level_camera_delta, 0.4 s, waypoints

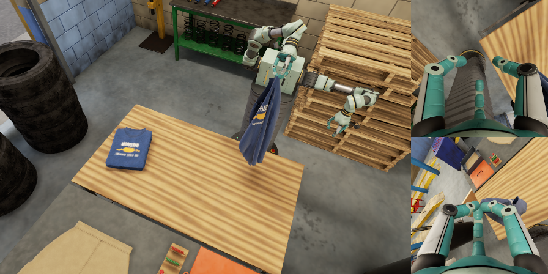R 395 779 975, -31 61 -73, -1 76 65, 0, tips 0 -8 144, 5 7 144, -5 0 142. L 852 1184 974, -3 100 -7, -40 -8 -91, 56, tips 0 36 147, 31 -18 147, -31 -18 147. Base. Camera 1604, 3 80 60, 100 -4 0

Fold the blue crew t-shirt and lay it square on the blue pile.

R500500500500500500536t500528479i469478468m531485470 L500500500500500500501t500500500i500500500m499500500 B500500500
